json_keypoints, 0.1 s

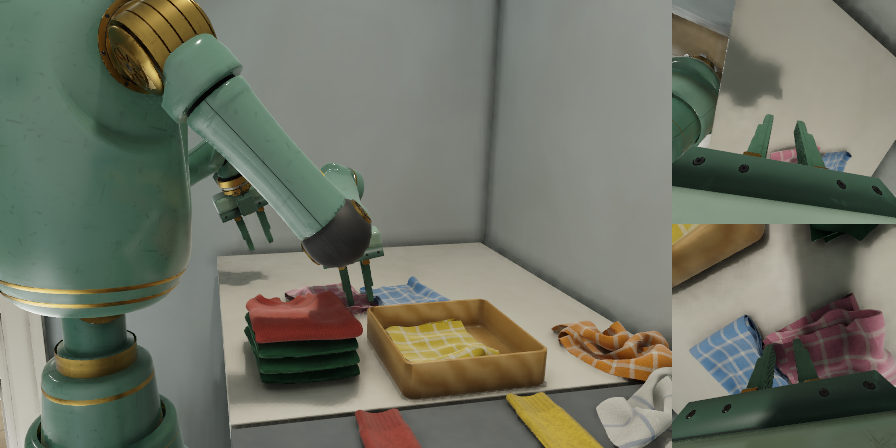R 433 -150 827, 17 -10 -98, -85 49 -20, 26. L 360 92 892, 35 -2 -94, 89 -30 34, 30. Base. Camera -233 -977 1222, 58 78 -24, 81 -59 1
{"right": {"points": [412.1, -137.8, 944.9, 452.3, -160.8, 831.8, 413.4, -138.6, 822.7]}, "left": {"points": [317.6, 94.4, 1004.1, 382.3, 85.0, 900.4, 337.4, 100.0, 883.2]}, "base": [0.0, 0.0, 0.000]}

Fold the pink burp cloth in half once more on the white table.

{"right": {"points": [412.4, -137.3, 942.6, 452.7, -160.3, 829.6, 413.8, -138.1, 820.4]}, "left": {"points": [317.5, 94.2, 1004.1, 382.3, 84.8, 900.5, 337.3, 99.9, 883.3]}, "base": [0.1, 0.1, 0.000]}
